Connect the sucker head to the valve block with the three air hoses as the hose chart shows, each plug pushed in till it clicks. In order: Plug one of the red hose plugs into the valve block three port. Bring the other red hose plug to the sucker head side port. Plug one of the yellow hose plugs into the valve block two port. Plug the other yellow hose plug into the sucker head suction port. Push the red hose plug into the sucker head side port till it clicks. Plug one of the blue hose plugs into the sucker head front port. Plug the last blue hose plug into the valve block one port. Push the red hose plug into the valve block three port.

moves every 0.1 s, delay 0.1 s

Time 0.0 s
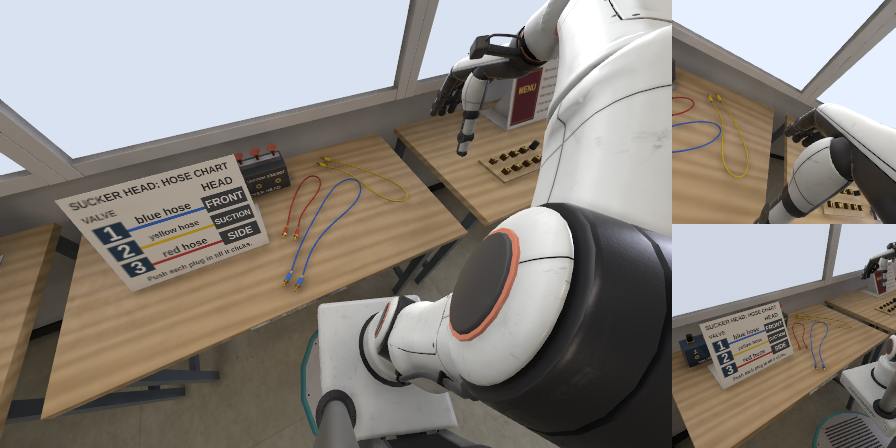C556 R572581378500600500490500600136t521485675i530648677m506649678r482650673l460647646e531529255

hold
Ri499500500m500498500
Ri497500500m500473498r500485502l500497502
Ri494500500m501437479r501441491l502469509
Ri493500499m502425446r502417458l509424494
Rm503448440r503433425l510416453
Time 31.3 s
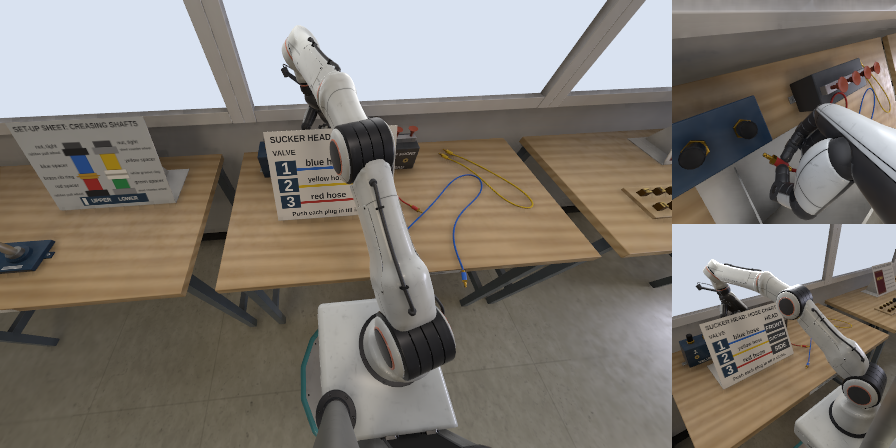C556 R482632419469583454579550536000t526552654i526579657m509564589r485561579l468560572e513566334

R498516490493512499500
R496513491495510499500
R496512492495509499500t502514493i503486492
R496510494496508499500t501512494i502488493m500500499
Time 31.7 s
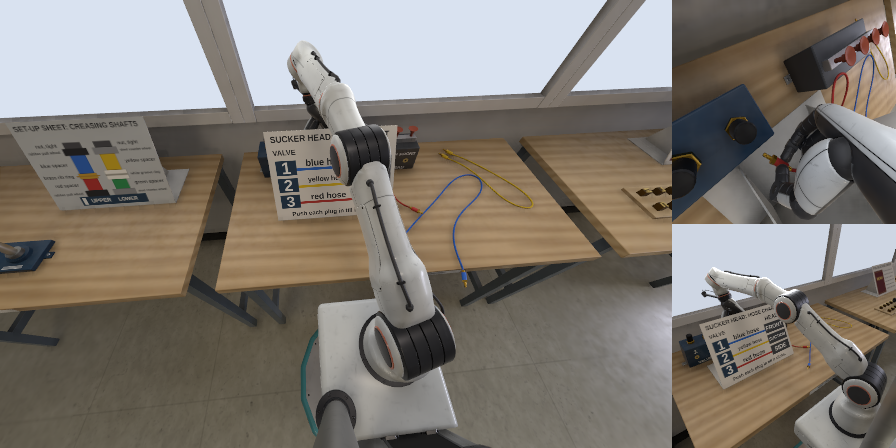C556 R481639415461579452584551516000t526552654i526579657m509564589r485561579l468560572e513571338

R497510495497507499500t501510495i501489494
R497506495498505499500t501507497i501492496
R498505496498504500500
hold
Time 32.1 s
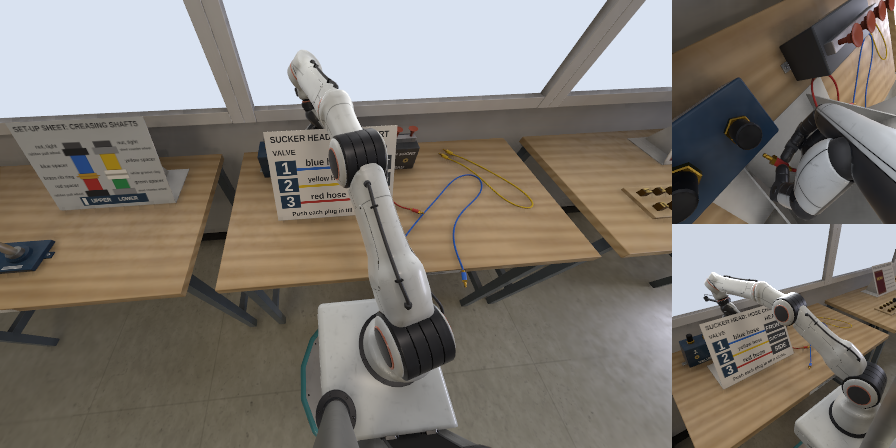C556 R478643413457577453586550504000t525552654i526579657m509564588r485561579l468560572e512574339

R501500499499501500500
hold
hold
hold
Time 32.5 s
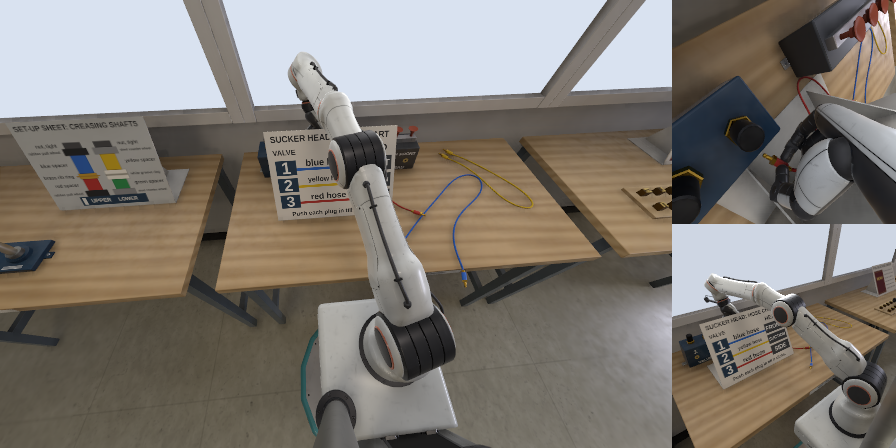C556 R478644413456577453586550502000t525552654i526579657m509564588r485561579l468560572e512575340

hold
hold
hold
hold
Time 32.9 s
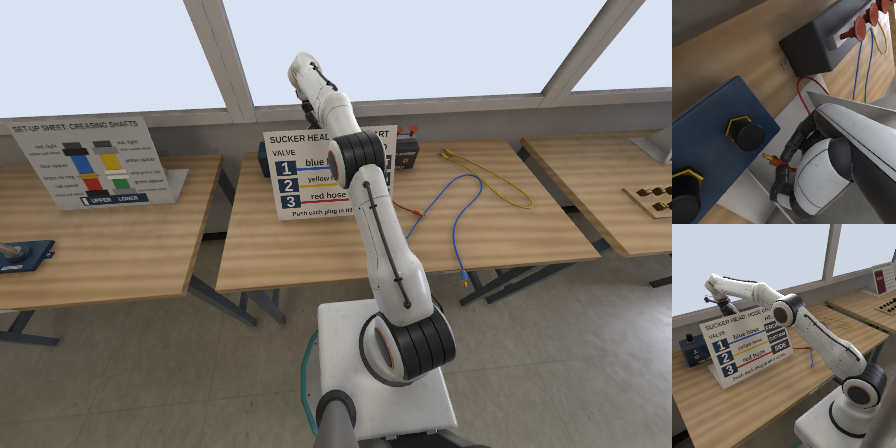C556 R478644413456577453586550502000t525552654i526579657m509564588r485561579l468560572e512575340

hold
hold
hold
hold
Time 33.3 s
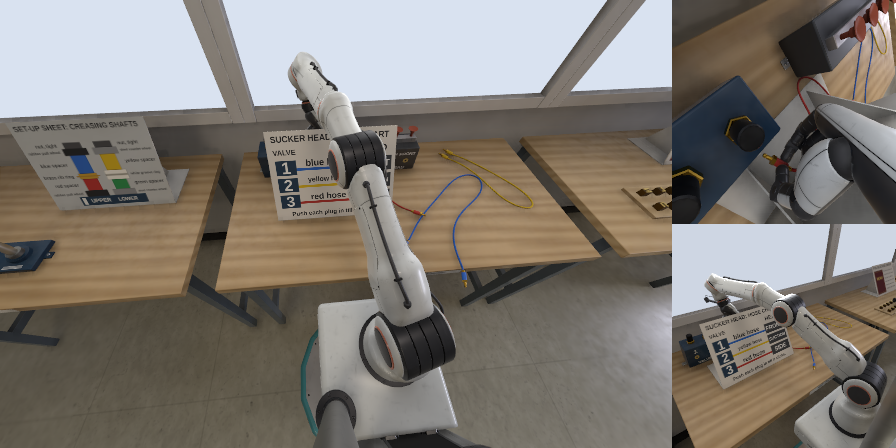C556 R478644413456577453586550502000t525552654i526579657m509564588r485561579l468560572e512575340

hold
hold
hold
hold
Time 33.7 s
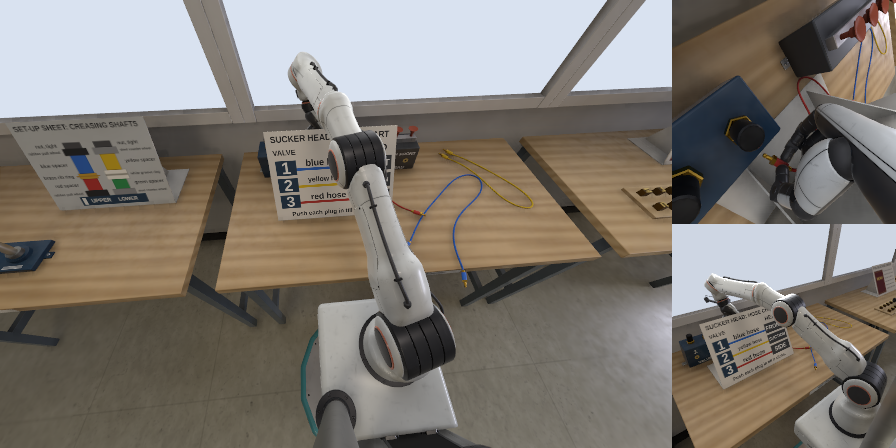C556 R478644413456577453586550502000t525552654i526579657m509564588r485561579l468560572e512575340

hold
hold
hold
hold
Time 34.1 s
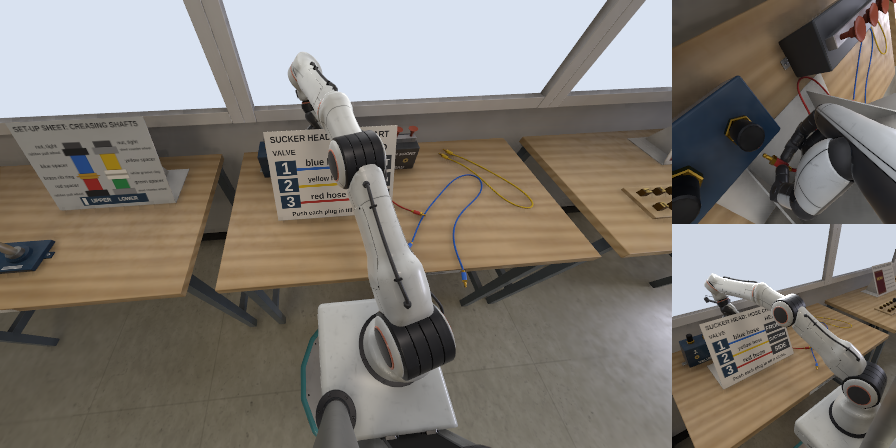C556 R478644413456577453586550502000t525552654i526579657m509564588r485561579l468560572e512575340

hold
hold
hold
hold
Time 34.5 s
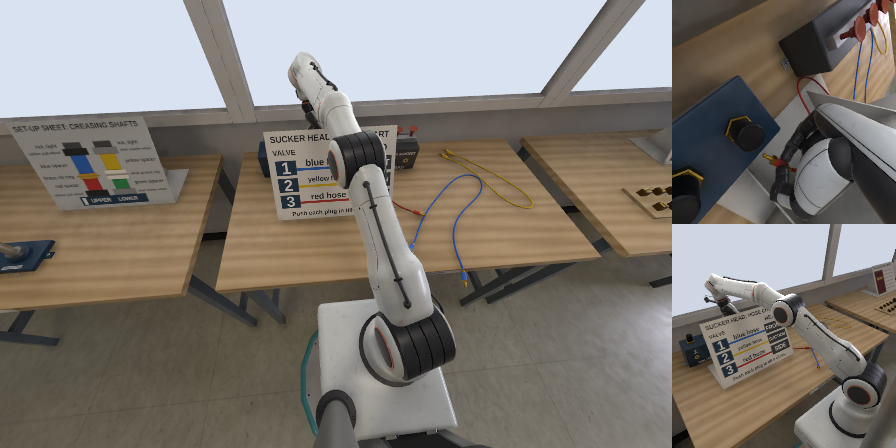C556 R478644413456577453586550502000t525552654i526579657m509564588r485561579l468560572e512575340

hold
hold
hold
hold
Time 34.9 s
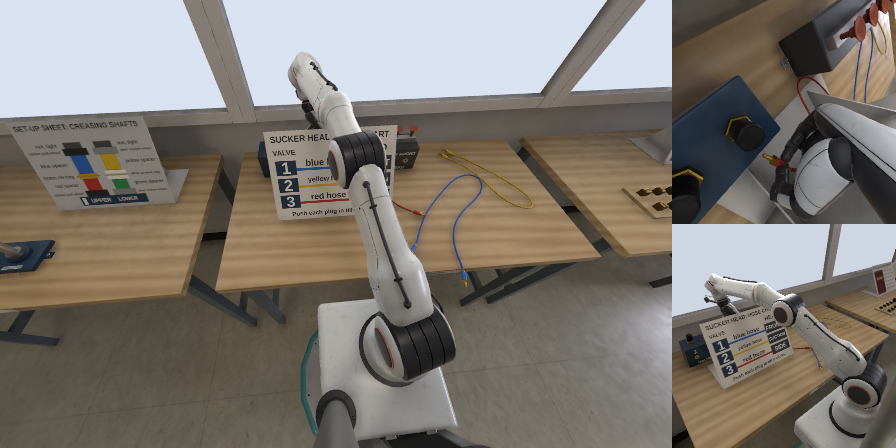C556 R478644413456577453586550502000t525552654i526579657m509564588r485561579l468560572e512575340

hold
hold
hold
hold
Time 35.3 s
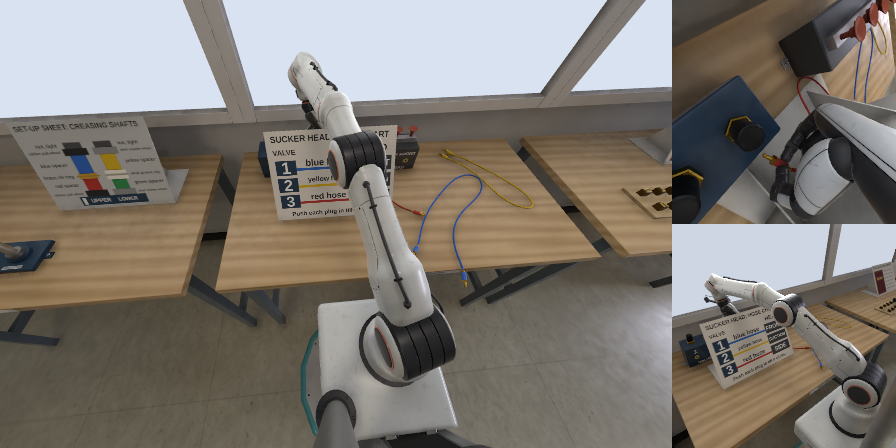C556 R478644413456577453586550502000t525552654i526579657m509564588r485561579l468560572e512575340

hold
hold
hold
hold
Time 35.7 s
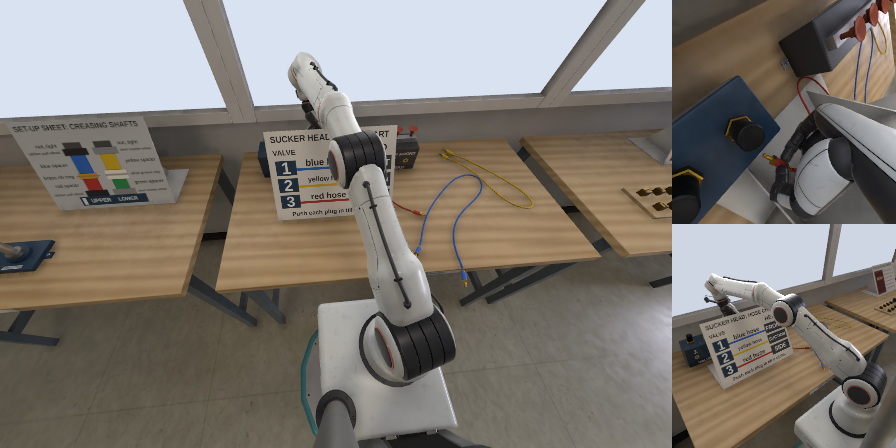C556 R478644413456577453586550502000t525552654i526579657m509564588r485561579l468560572e512575340

hold
hold
hold
hold
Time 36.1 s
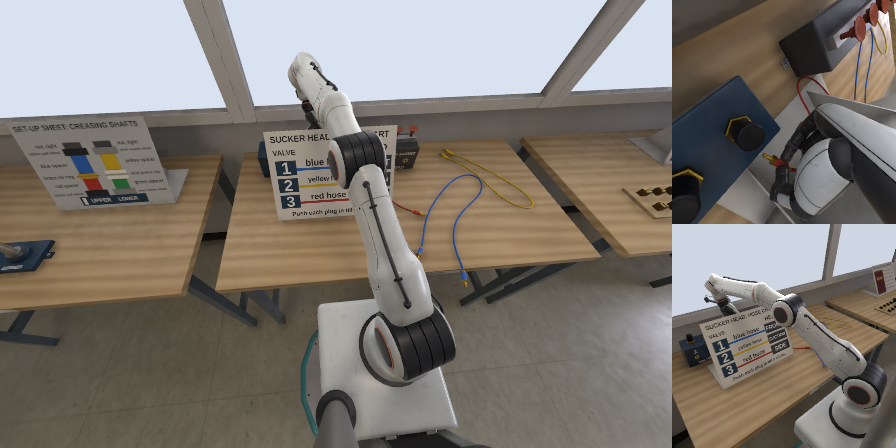C556 R478644413456577453586550502000t525552654i526579657m509564588r485561579l468560572e512575340

hold
hold
hold
hold
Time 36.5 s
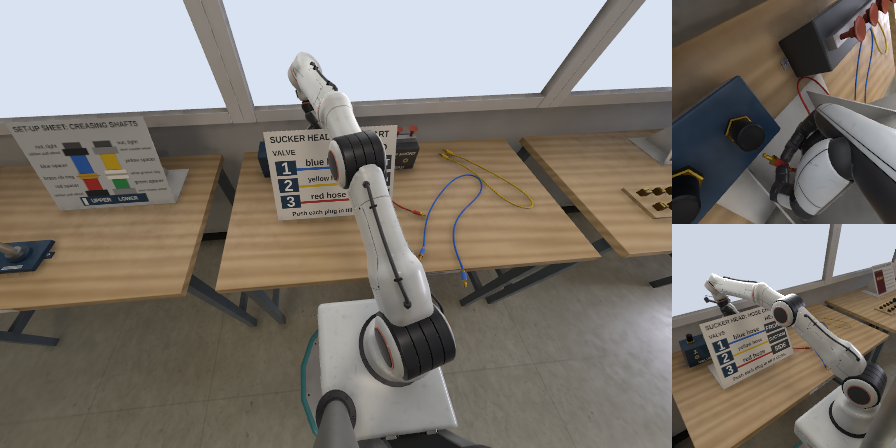C556 R478644413456577453586550502000t525552654i526579657m509564588r485561579l468560572e512575340

hold
hold
hold
hold
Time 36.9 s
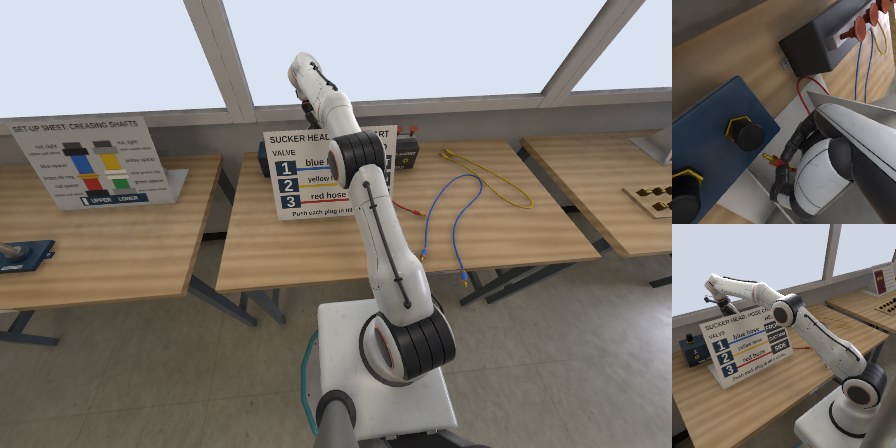C556 R478644413456577453586550502000t525552654i526579657m509564588r485561579l468560572e512575340

hold
hold
hold
hold
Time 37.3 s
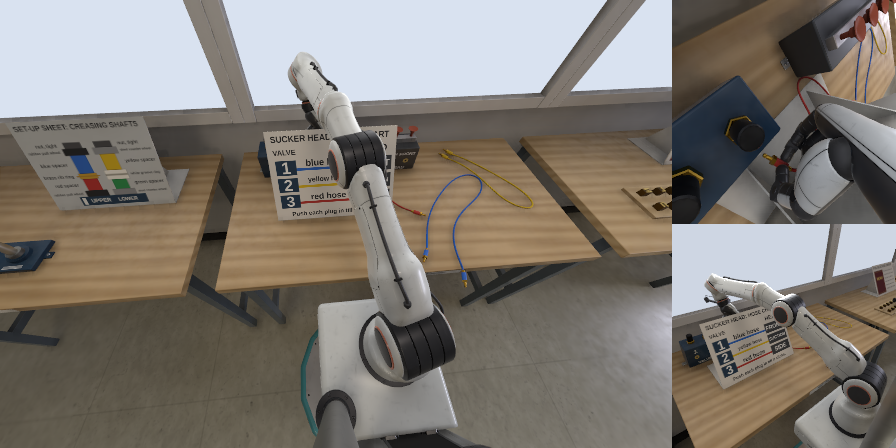C556 R478644413456577453586550502000t525552654i526579657m509564588r485561579l468560572e512575340

hold
hold
hold
hold
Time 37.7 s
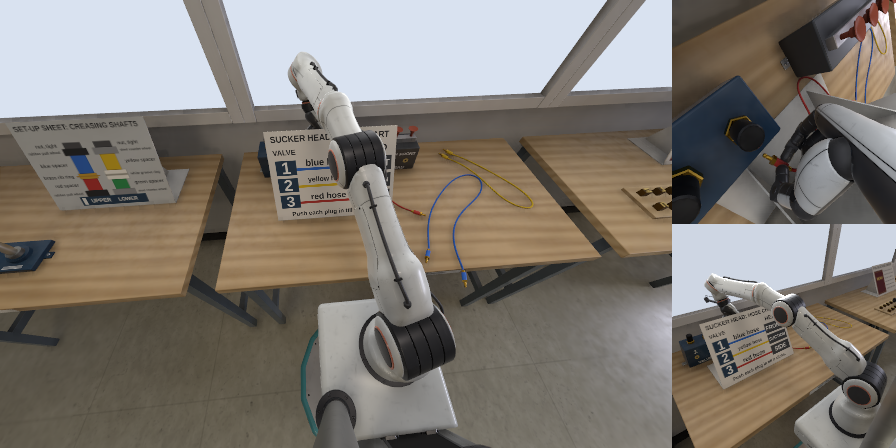C556 R478644413456577453586550502000t525552654i526579657m509564588r485561579l468560572e512575340

hold
hold
hold
hold
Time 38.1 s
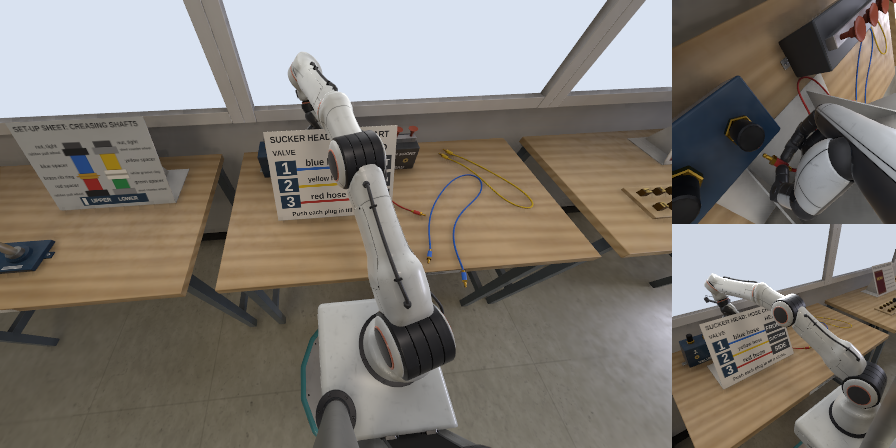C556 R478644413456577453586550502000t525552654i526579657m509564588r485561579l468560572e512575340

hold
hold
hold
hold
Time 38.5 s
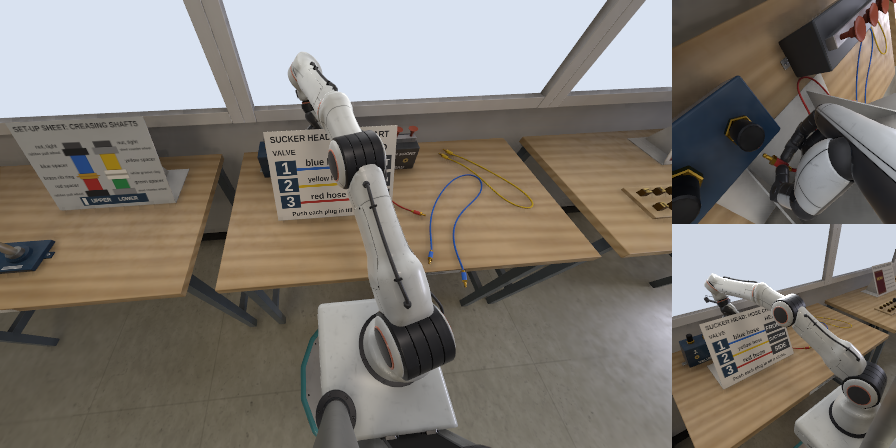C556 R478644413456577453586550502000t525552654i526579657m509564588r485561579l468560572e512575340

hold
hold
hold
hold
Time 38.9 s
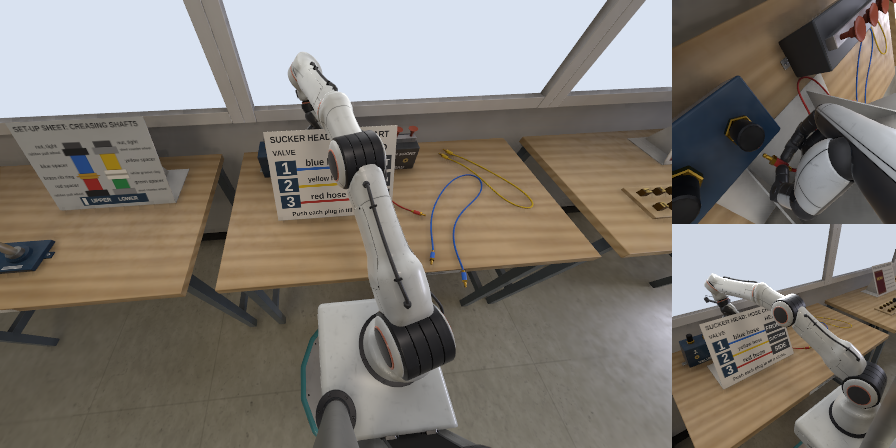C556 R478644413456577453586550502000t525552654i526579657m509564588r485561579l468560572e512575340

hold
hold
hold
hold
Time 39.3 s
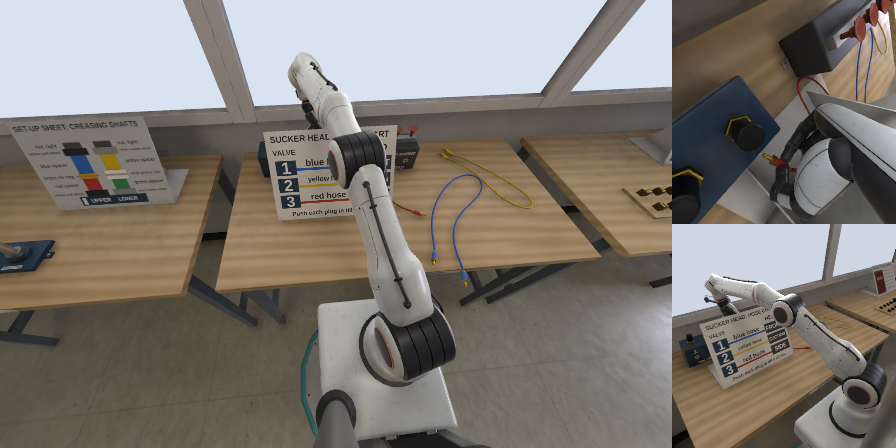C556 R478644413456577453586550502000t525552654i526579657m509564588r485561579l468560572e512575340

hold
hold
hold
Rt502507497m500500501
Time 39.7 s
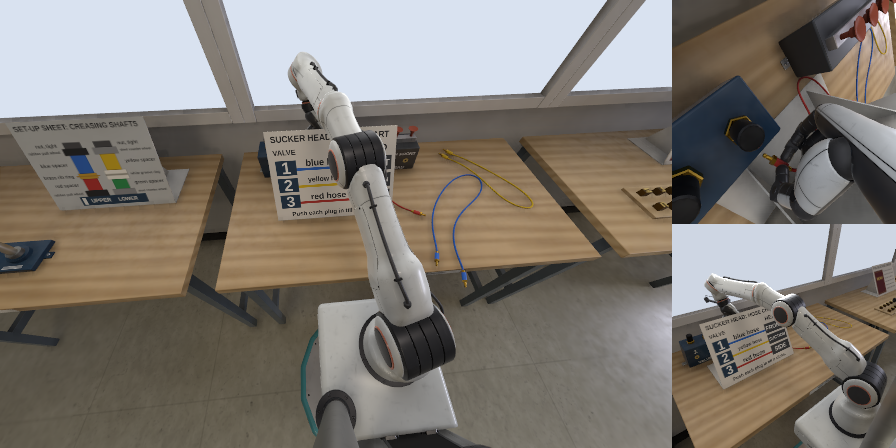C556 R478644413456577453586550502000t525552654i526579657m509564588r485561579l468560572e512575340

hold
hold
hold
hold
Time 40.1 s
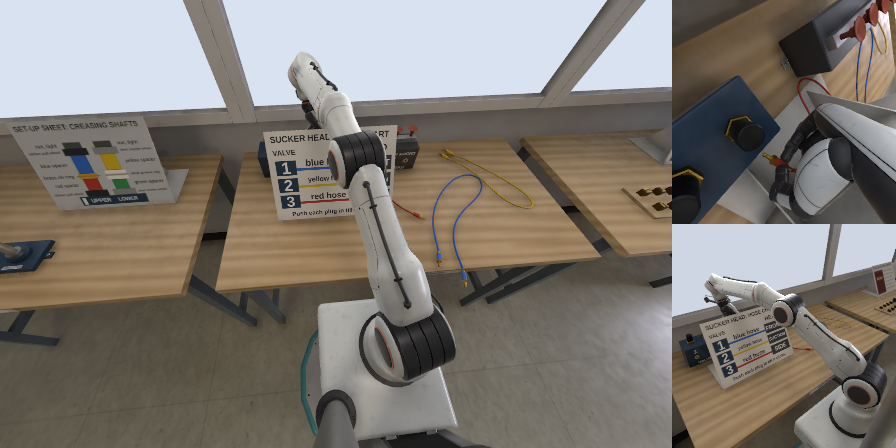C556 R478644413456577453586550502000t526551654i526579657m509564589r485561579l468560572e512575340

hold
hold
hold
hold
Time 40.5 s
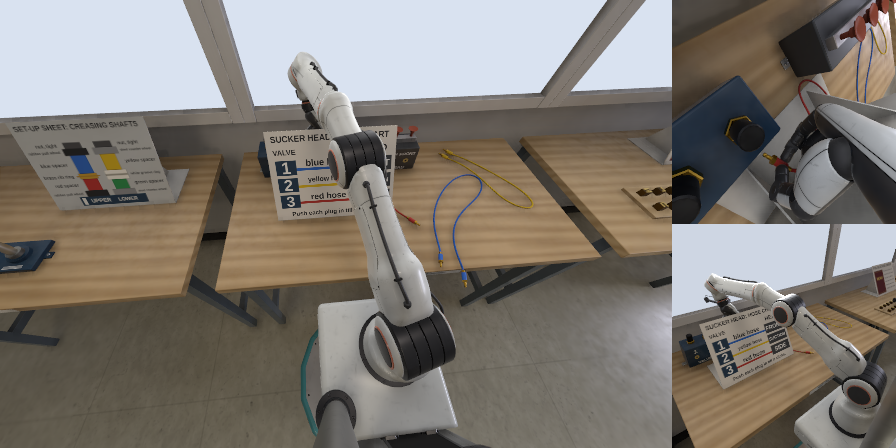C556 R478644413456577453586550502000t526551654i526579657m509564589r485561579l468560572e512575340

hold
hold
hold
hold
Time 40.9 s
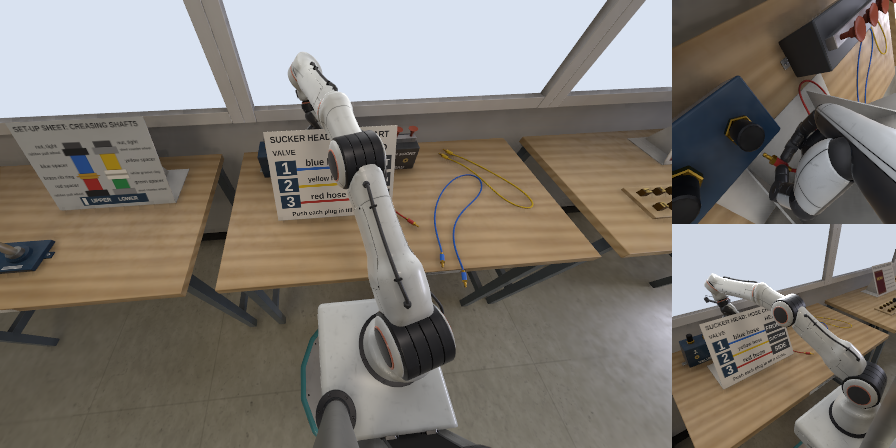C556 R478644413456577453586550502000t526551654i526579657m509564589r485561579l468560572e512575340

hold
hold
hold
hold
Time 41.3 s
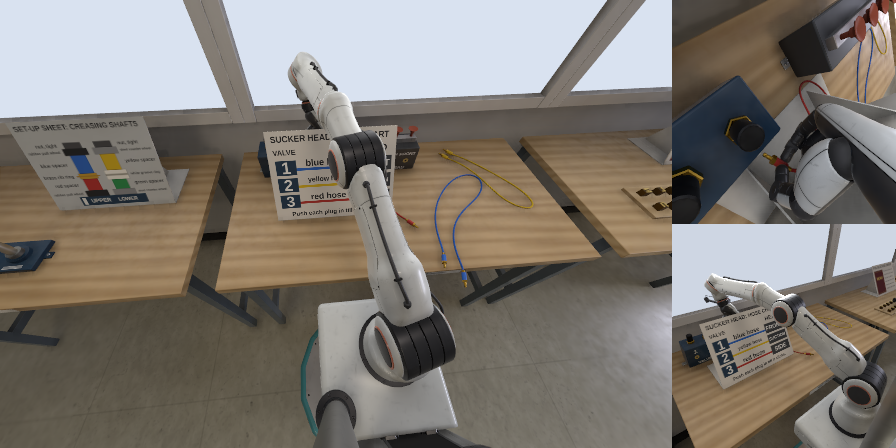C556 R478644413456577453586550502000t526551654i526579657m509564589r485561579l468560572e512575340

hold
hold
hold
hold
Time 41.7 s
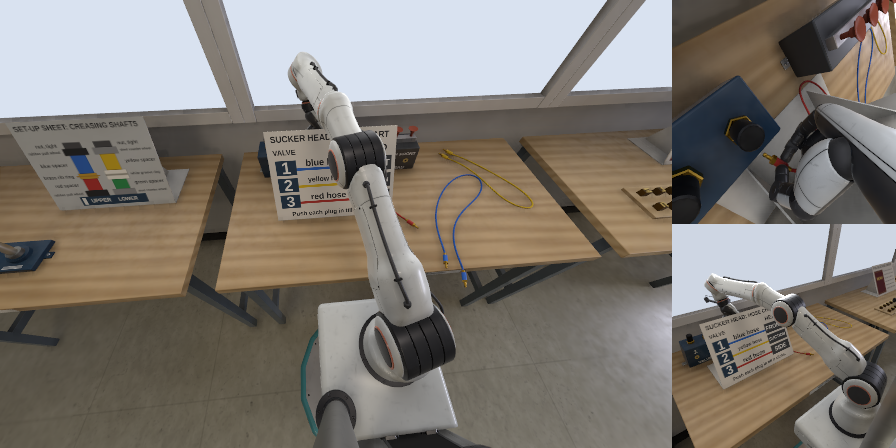C556 R478644413456577453586550502000t526551654i526579657m509564589r485561579l468560572e512575340

hold
hold
hold
hold
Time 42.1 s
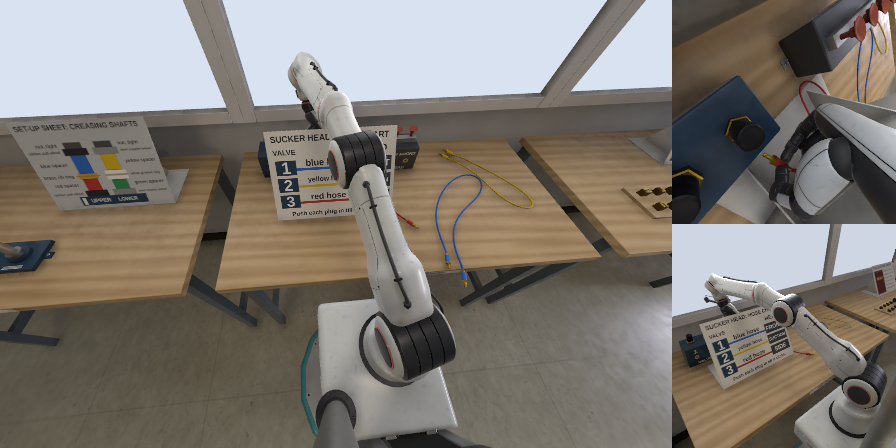C556 R478644413456577453586550502000t526551654i526579657m509564589r485561579l468560572e512575340

hold
hold
hold
hold
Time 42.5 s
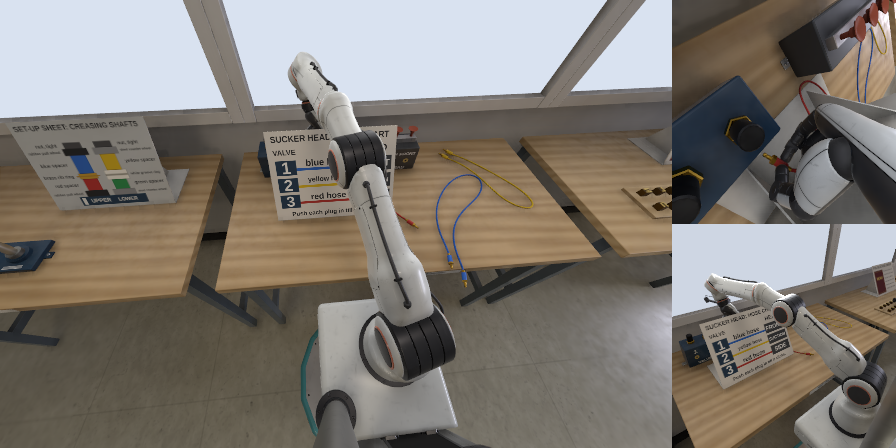C556 R478644413456577453586550502000t526551654i526579657m509564589r485561579l468560572e512575340

hold
hold
hold
hold
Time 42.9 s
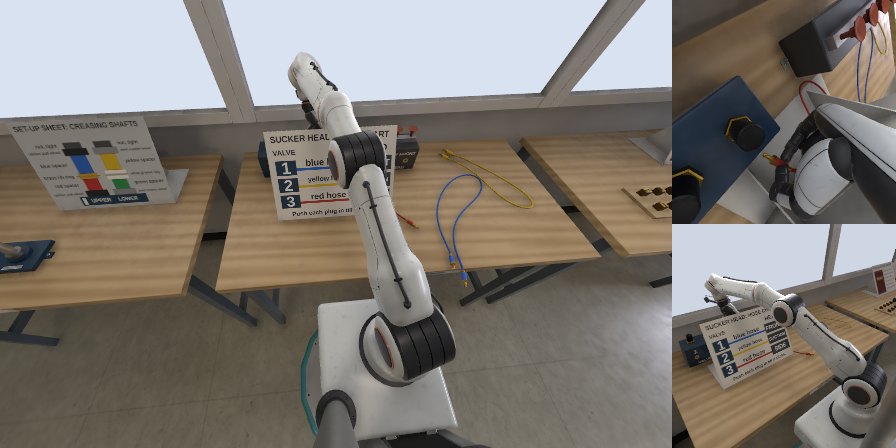C556 R478644413456577453586550502000t526551654i526579657m509564589r485561579l468560572e512575340

hold
hold
hold
hold
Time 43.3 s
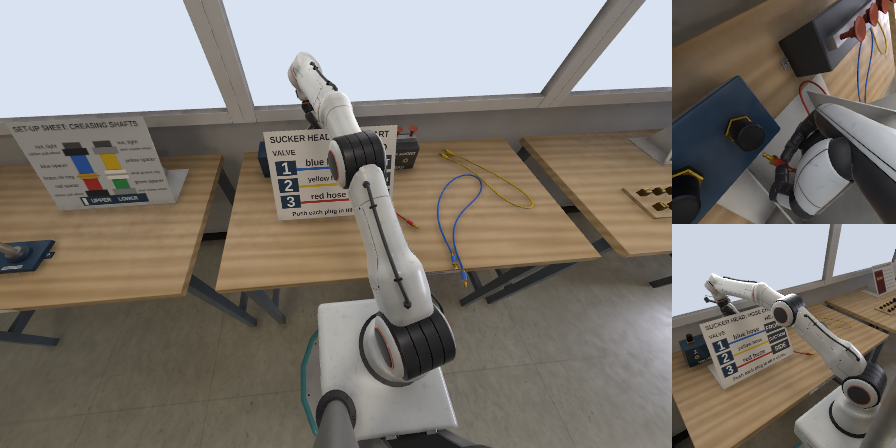C556 R478644413456577453586550502000t526551654i526579657m509564589r485561579l468560572e512575340

hold
hold
hold
hold
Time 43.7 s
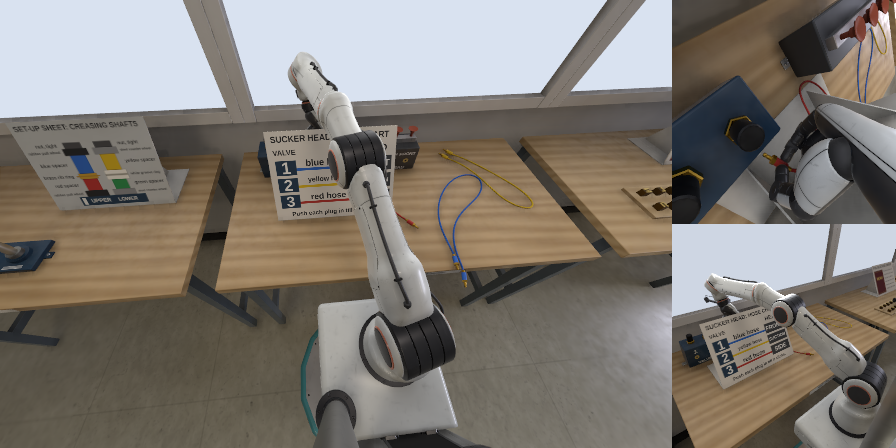C556 R478644413456577453586550502000t526551654i526579657m509564589r485561579l468560572e512575340

hold
hold
hold
R501502499502501500500
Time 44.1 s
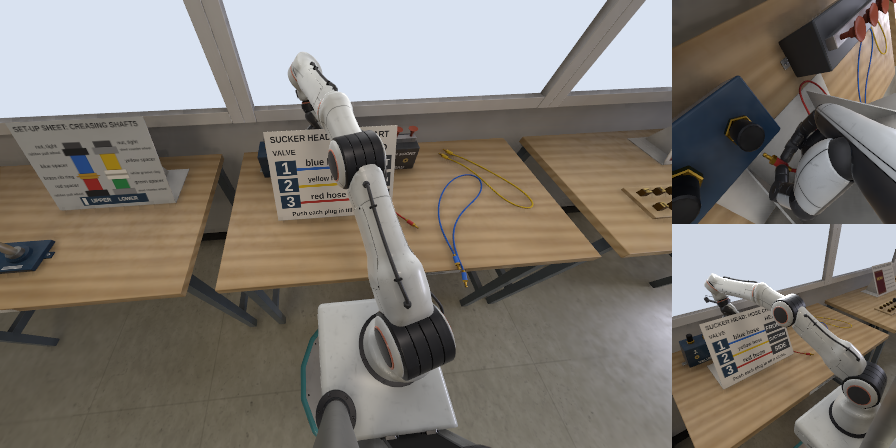C556 R478644413456577453586550502000t526551654i526579657m509564589r485561579l468560572e512575340

R500505499504503500500
R500507499505505500500t501508497i502491495
R500508499506506500500t501510496i502490494
R500509500507506500500t502511495i503488493
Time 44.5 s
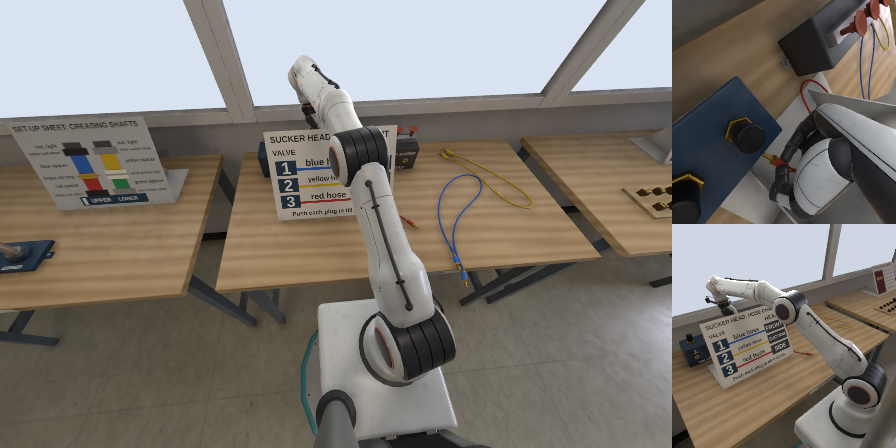C556 R477647413455579458586550501000t526551654i526579657m509564589r485561579l468560572e513571337

R499509500507506500500t502513494i503486492
R499510500507505500500t502514494i503485491
R500510500507504500500t502516493i502484490
R500509500507504500500i501483489
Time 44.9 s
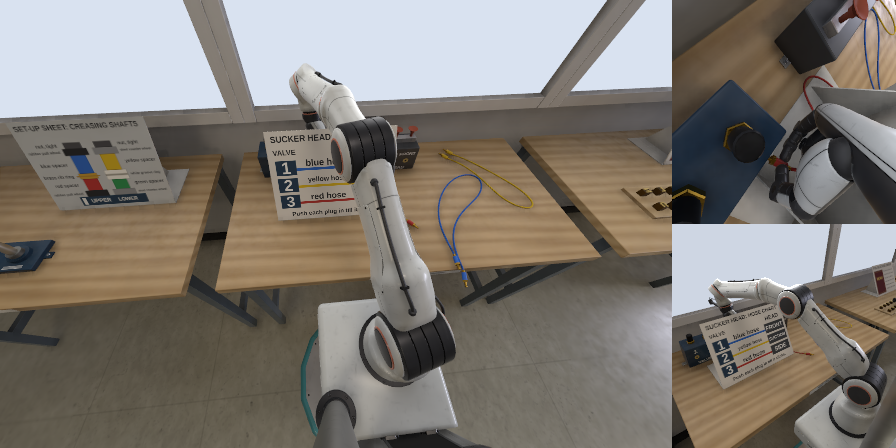C556 R476652415451582469586551498000t526552654i529578657m509564589r485561579l468560572e514564333

R500507500506504500500t502516492
R500505500505503500500t503516492
R500503501504502500500
R500501502503502500500i503484490
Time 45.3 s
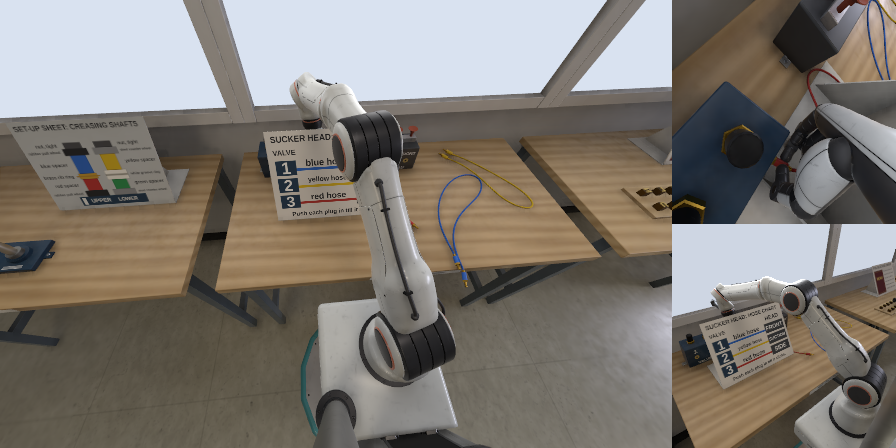C556 R476656416450584479586551498000t526552654i526578657m509564589r485561579l468560572e514559330

R500500504503502500500t502514493i503486491
R500499504504502500500t502510496i501489494m500500499
R500499504504502500500t502507497i499491495r500500499
R500500503503502500500i501492496
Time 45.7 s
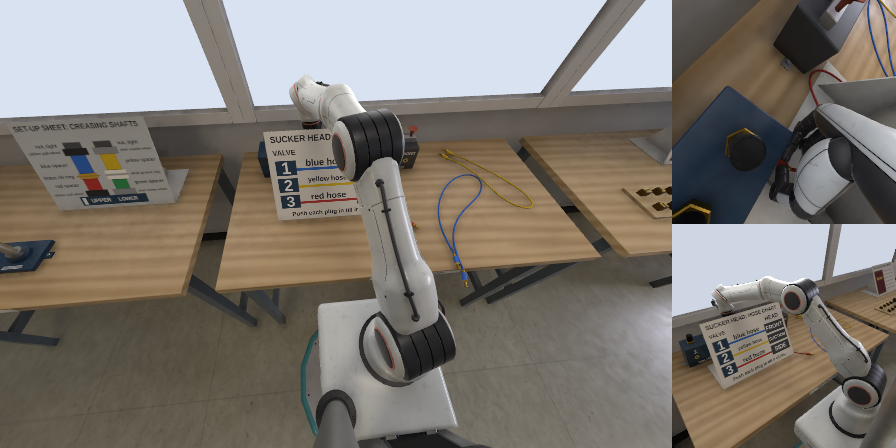C556 R475657418449585484586551498000t526552654i527579657m509564589r485561579l468560572e514558328

R500501503503501500500i501492495
R500502503t502510496i502490494m500500501r500500501
R499502502t502511495i502488493
R499501503501500500500t503513494i503487492
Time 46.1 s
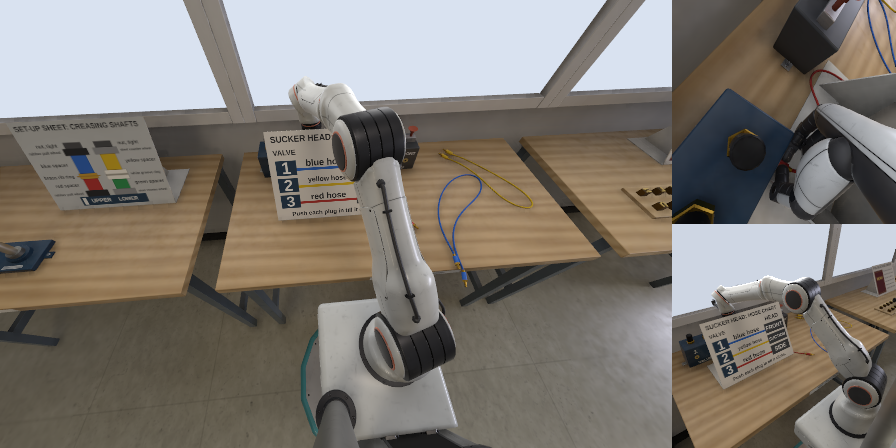C556 R475657419449585488586551499000t526552655i526579657m509564588r486561579l468560572e514557328

R500499503501501500500t503515493i503485491
Rt503516492i503484490
R500499501500501500500
hold
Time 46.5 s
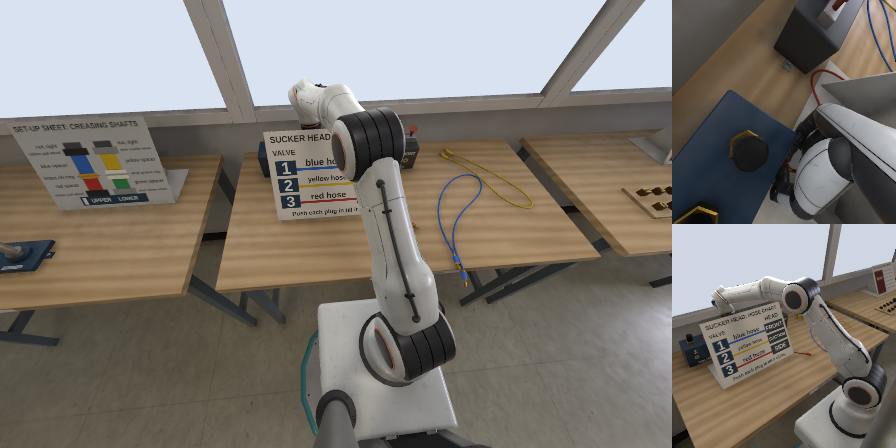C556 R474658420449585490586551498000t525552654i526579657m509564589r486561580l469560572e514557328

hold
R500499504500501500500
R499499507500503500500
R499498509500503500500
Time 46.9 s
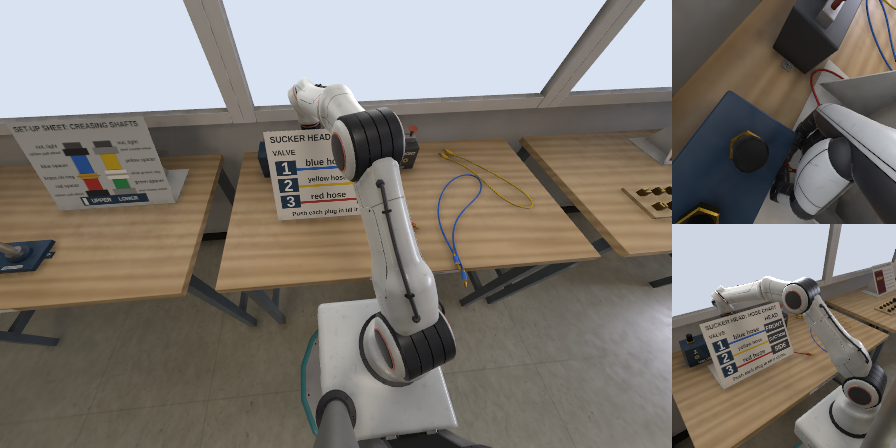C556 R474658420449585491586551497000t525552654i526579657m509564589r486561580l469560572e514558328

R499498510500503500500
R499498512501502500500t503515492
R499497512502501500500
R499497509502501500500
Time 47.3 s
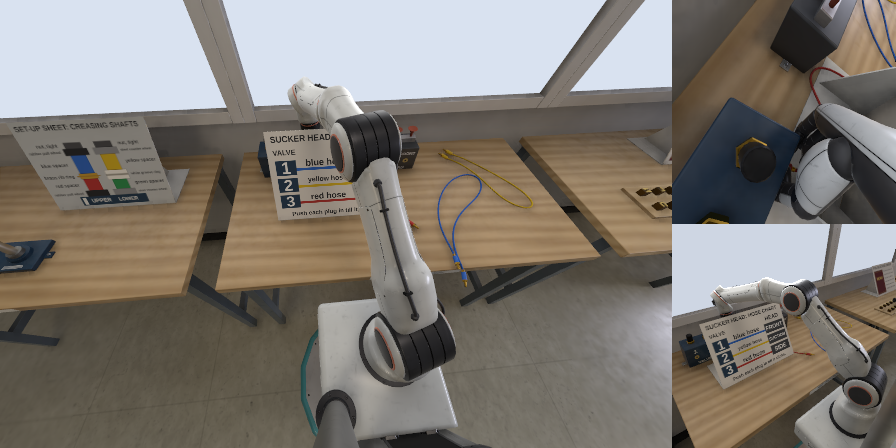C556 R474658422448585494586551492000t522553654i526580657m509564589r486561580l469560572e513560330

hold
hold
hold
R500497500501497500500
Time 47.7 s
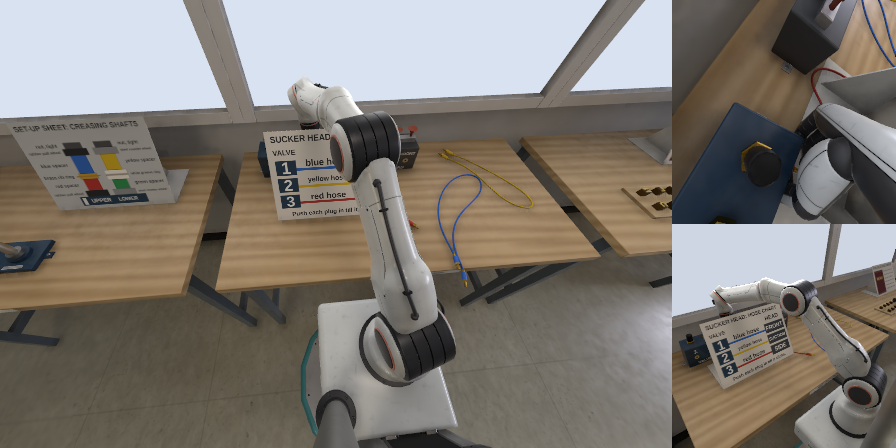C556 R474658424448586496585551492000t520554653i526580657m509564589r486561580l469560572e513560330

R501497497502495501500
R502497494502495501500
R502498493501496500500
R502498493
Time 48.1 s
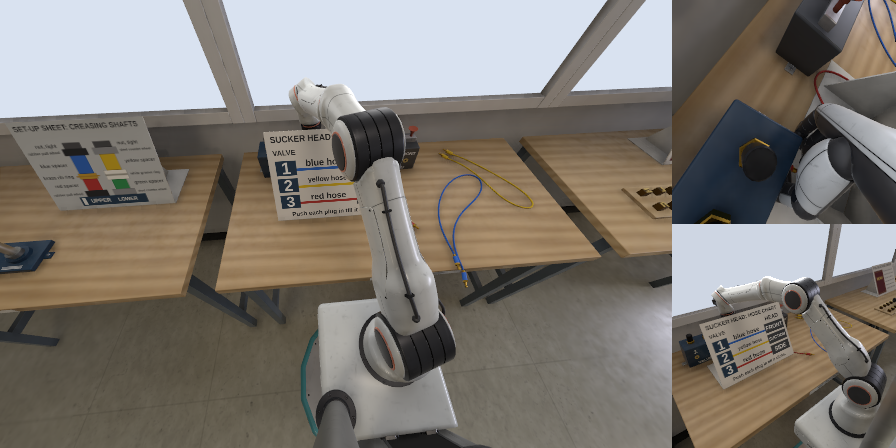C556 R474658423448585495585552498000t523553654i526580657m509564589r486561580l469560572e514558327

hold
R501498495
hold
R501498496500500500500t500512494i502487493
R501498497t500504498i501495498
R501498498t500499500i500501500
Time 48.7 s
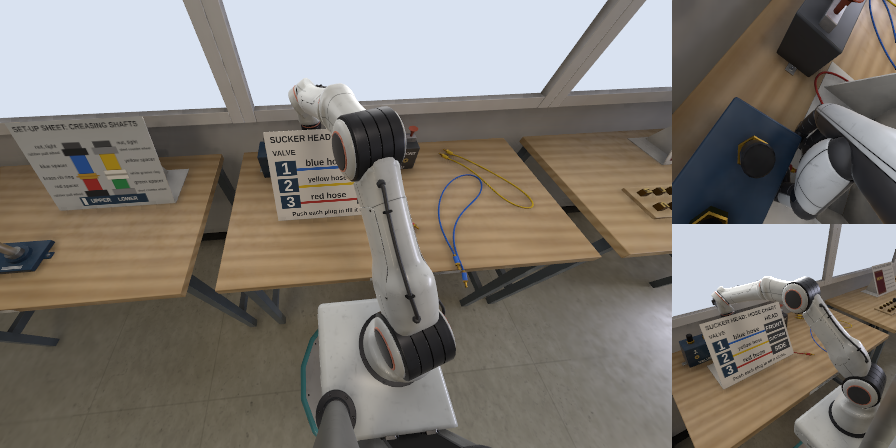C556 R474658422448585495585552499000t525553654i526580657m509564589r486561580l469560572e514557327

Rt500499500
Rt500498500i500502500
Rt500497500i500502500
R501499498t500494500i499506499m500499502r500499502l500499502
